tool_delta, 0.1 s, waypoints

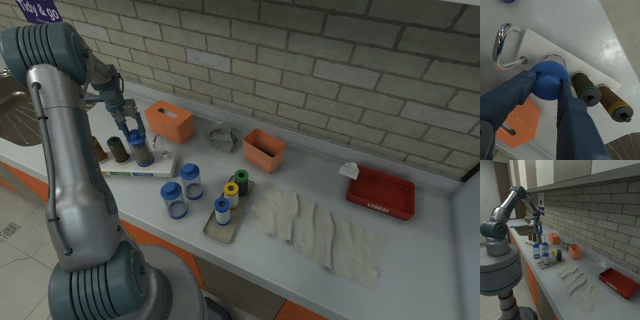R -426 696 722, 0 100 0, -98 0 -17, 40. Base. Camera 901, 1 76 65, 100 -1 0

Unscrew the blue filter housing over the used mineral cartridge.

R507498499500500458491 B500500500
